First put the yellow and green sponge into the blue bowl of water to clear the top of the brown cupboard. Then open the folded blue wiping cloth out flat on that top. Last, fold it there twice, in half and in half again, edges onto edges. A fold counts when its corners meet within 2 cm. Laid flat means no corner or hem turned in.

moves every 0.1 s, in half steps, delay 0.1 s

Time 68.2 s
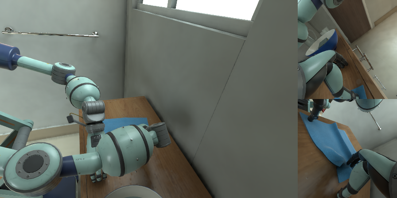C533 R511634362516595526434491575080t515499624i521594625m504594625r487594622e450582294 L469633329501600496465504593084t517505621i521406625m504406625r487405622e406583415

R499496492503502497500 L499500492t499494501
R499496492 L499500492t500496501
R499498492503502497500 L499500492497502499500t503498500
R499496492 L499500492t503499500
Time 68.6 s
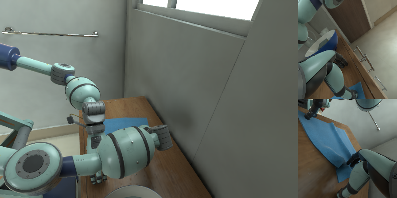C533 R513633361518594528434490575080t515499624i521594625m504594625r487594622e450582294 L470633328501600496466504594078t517499623i521406625m504406625r487405622e407583413

R499498492504500499500 L499500492t502500500
R499496492504500499500 L499500490497502499500t500500501
R499496492503502497500 L499500492
R499496492 L498500492t499498501
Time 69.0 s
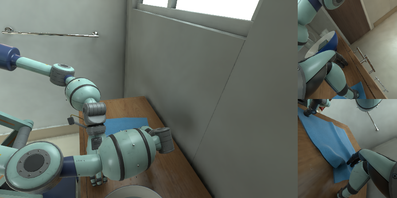C533 R515633360519593530434489575080t515499624i521594625m504594625r487594622e450582294 L471633326502600494467506594079t519501623i521406625m504406625r487405622e407583411

R499496492504502499500 L499500492500502500500
R498496492 L499502492t498497500
R497496490503502497500 L499500492497502499500t498497500
R495496491 L499500492e501500483
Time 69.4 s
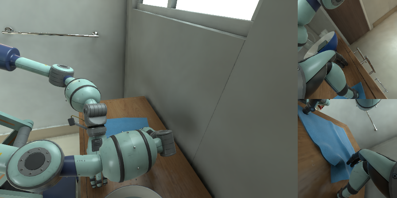C533 R517633359520593532435488575080t515499624i521594625m504594625r487594622e451582295 L471633325501600495468505595079t518500624i521406625m504406625r487405622e407583409

R496496489503500497500 Lt498498501e501498485
R497496490504500499500 L499500496497502499500
R493496492 L497500499t498498501
hold
